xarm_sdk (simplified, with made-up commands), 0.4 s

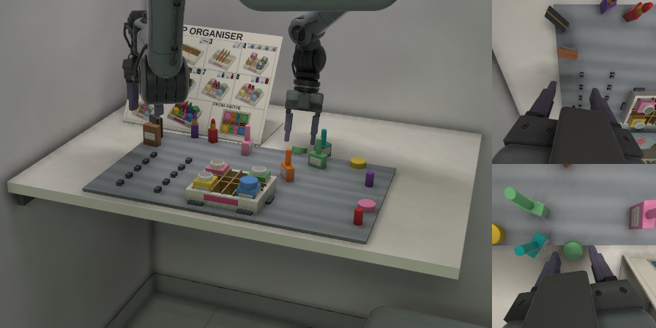R 471 -111 42, -28 13 -95, 30 95 4, 56. L 477 284 133, 0 0 -100, -61 -79 0, 66. Base. Camera -1319 312 767, 90 -14 -40, -14 -99 3
right.set_servo_cartesian([470.7, -111.4, 41.6, 177.5, -17.6, 163.5])
right.set_gripper_position(509)
left.set_servo_cartesian([477.0, 284.2, 132.7, 179.9, 0.1, -37.6])
left.set_gripper_position(600)
base.move(0.0, 0.0, 0.0)

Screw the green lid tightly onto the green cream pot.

right.set_servo_cartesian([468.5, -111.1, 34.8, 177.5, -17.6, 163.5])
left.set_servo_cartesian([476.7, 284.3, 132.6, 179.9, 0.1, -37.6])
base.move(0.1, 0.1, 0.0)
